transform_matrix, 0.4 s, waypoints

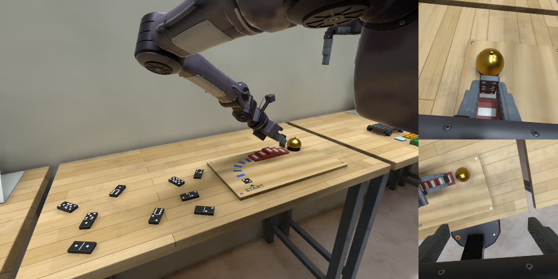R 481 -175 337, 0 0 -100, 0 -100 0, 110. L 534 -18 64, 15 -75 -64, -98 -19 0, 24. Base. Camera -148 397 379, 91 -20 -38, -22 -98 -2
right matrix: 1.000 0.000 -0.002 0.481 0.000 -1.000 0.000 -0.175 -0.002 0.000 -1.000 0.337; gripper: 0.110
left matrix: 0.124 -0.981 0.147 0.534 -0.632 -0.193 -0.751 -0.018 0.765 0.000 -0.644 0.064; gripper: 0.024
base: 0.000 0.000 0.000

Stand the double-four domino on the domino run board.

right matrix: 1.000 0.000 -0.002 0.482 0.000 -1.000 -0.001 -0.175 -0.002 0.001 -1.000 0.337
left matrix: 0.126 -0.981 0.149 0.535 -0.632 -0.196 -0.750 -0.019 0.765 0.000 -0.644 0.061; gripper: 0.021
base: 0.000 0.000 -0.001
